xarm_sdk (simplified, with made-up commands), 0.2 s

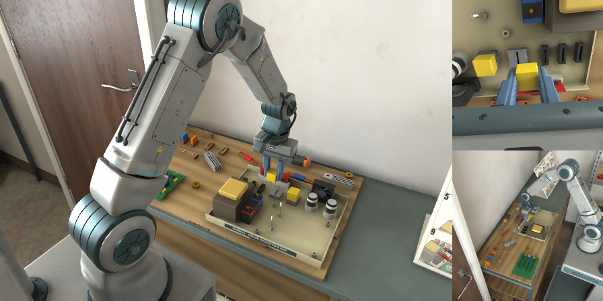R 536 -67 86, 0 1 -100, -7 100 0, 27. Base. Camera -158 -390 702, 67 47 -57, 56 -83 -2
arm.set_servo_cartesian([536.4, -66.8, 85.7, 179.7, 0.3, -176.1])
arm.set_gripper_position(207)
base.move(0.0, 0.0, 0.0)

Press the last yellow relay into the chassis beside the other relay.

arm.set_servo_cartesian([531.4, -83.3, 65.0, 180.1, 0.1, -176.2])
arm.set_gripper_position(1)
